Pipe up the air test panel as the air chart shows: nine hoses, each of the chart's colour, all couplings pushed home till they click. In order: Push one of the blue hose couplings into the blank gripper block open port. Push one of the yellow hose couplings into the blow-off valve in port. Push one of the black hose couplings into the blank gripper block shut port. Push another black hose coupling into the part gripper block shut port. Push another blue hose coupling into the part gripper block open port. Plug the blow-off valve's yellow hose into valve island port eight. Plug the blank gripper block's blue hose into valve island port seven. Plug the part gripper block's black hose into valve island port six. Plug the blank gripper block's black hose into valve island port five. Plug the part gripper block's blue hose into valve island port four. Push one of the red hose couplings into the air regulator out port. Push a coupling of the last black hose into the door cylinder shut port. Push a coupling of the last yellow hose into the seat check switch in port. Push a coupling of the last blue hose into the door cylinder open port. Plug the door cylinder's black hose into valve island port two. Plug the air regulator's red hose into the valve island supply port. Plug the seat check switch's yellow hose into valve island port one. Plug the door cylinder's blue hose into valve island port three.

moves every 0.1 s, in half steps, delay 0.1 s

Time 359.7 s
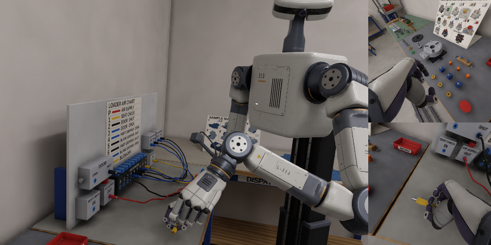C510 R499637486489593466405500532000t518537606i519553607m507545562r490543556l478542551e558585572 L501589412470593519552500585019t517476606i517430607m506456574r490460566l478461560e605572403

hold
hold
R501468498
R501432498500502500500
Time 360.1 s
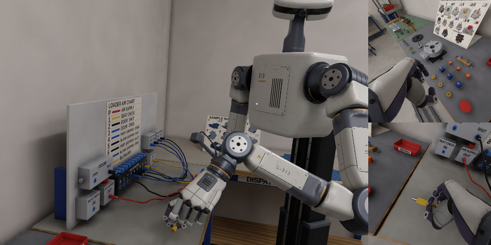C510 R499636486489593466405500532000t518537606i519553607m507545562r490543556l478542551e558585572 L501589412470593519552500585019t517476606i517430607m506456574r490460566l478461560e605572403

R487396502498510499500e492502491
R468388509498520496500t501510495i502491495e483504474
R433410516495542493500t501512494i502489494e460504452
R405444520495560490500t501513493i502488493e445502433
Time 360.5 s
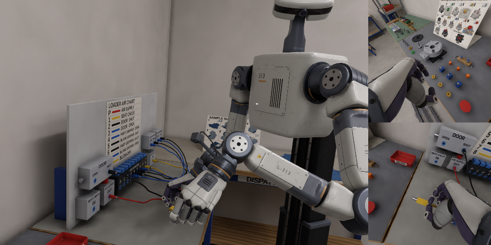C510 R493614487486593466411503545000t518538606i519553607m507545562r490543556l478542551e555585568 L501589412469593519552500585019t517476606i517430607m506456574r490460566l478461560e605572403

R389474523492570488500t502515491i503486491e445500417
R389488523491574486500t502517489i503484489e455496409
R399504521486572488500t502519488i503483488e463492412
R406512522482572490500e465488419
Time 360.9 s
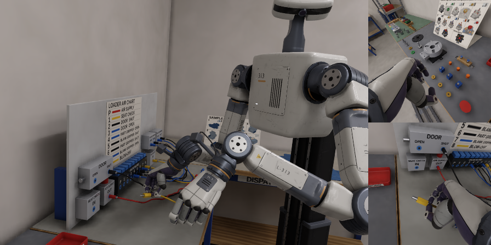C510 R474611492479593468438513578000t518539606i519552607m507545562r490543556l478542551e547585556 L501589412470593519552500585019t517476606i517430607m506456574r490460566l478461560e605572403

R414528525478570491500e469486430
R418542526477570493500e459484450
R420550528474570496500e451480468
R418552529474568499500e442478481
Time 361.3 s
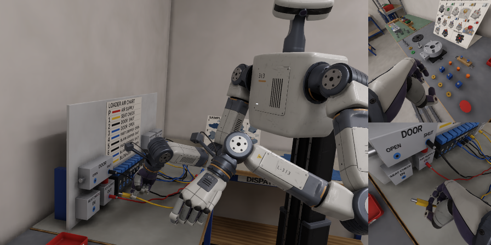C510 R456617496469589467483529594000t519540605i520551606m507545562r490543556l478542551e539583542 L501589412470593519552500585019t517476606i517430607m506456574r490460566l478461560e605572403

R417568528476560500500e439474484
R418582526482548503500e439470481
R436576518487530502500
R461554511
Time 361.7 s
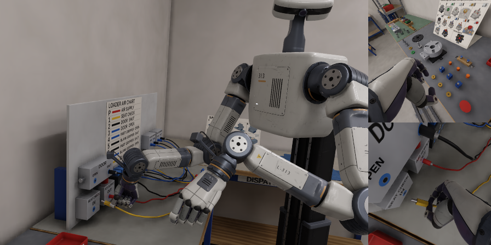C510 R439631502455584469519543588000t518540605i520551606m507545562r490543556l478542551e527577538 L501589412470593519552500585019t517476606i517430607m506456574r490460566l478461560e605572403

R486526504499502502500
hold
Rt502516490i503486491
R500500500t501512493i502490494l500500499
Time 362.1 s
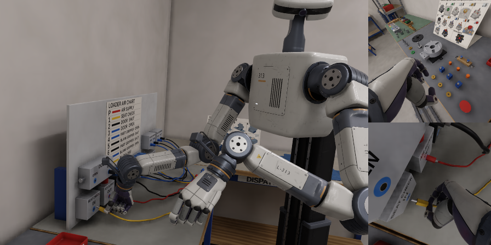C510 R436636503454583469521544587000t518540605i520551606m507545562r490543556l478542551e523575536 L501589412470593519552500585019t517476606i517430607m506456574r490460566l478461560e605572403

Rt500508496i501493497
hold
hold
Rl501500501
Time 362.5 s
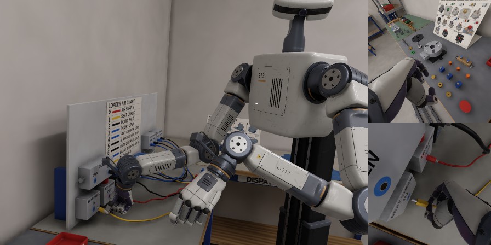C510 R435636503454583469521544587000t518539606i519551607m507545562r490543556l478542550e523575536 L501589412470593519552500585019t517476606i517430607m506456574r490460566l478461560e605572403

Rt501509495
R499506502
R495514506
R491516508
